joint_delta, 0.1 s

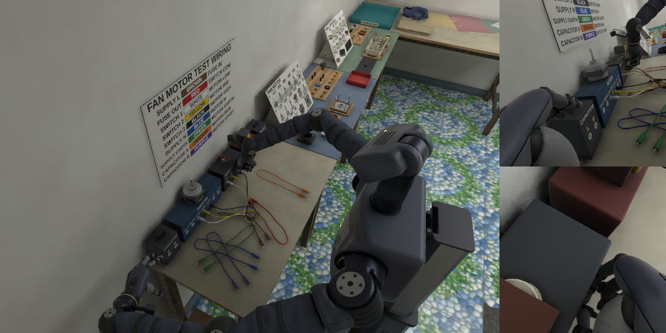R joints 83 48 -114 72 -106 57 -44, 628 -386 43, 30 40 -87, -4 -90 -43, 1, tips 15 35 107, 19 56 108, 7 46 62, -10 44 55, -22 42 51. L joints 64 31 -56 28 132 -85 -76, 638 243 152, -16 -58 -80, -44 77 -47, 96, tips 15 12 123, 21 -106 124, 4 -106 125, -13 -107 122, -28 -104 102. Torso joints 735. Camera 187 613 1166, 25 -66 -70, -93 -37 1

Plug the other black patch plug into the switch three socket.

R502504498513495502507499t504521487i503480484m500500500r500500500l500500500 L498503501506501501501500
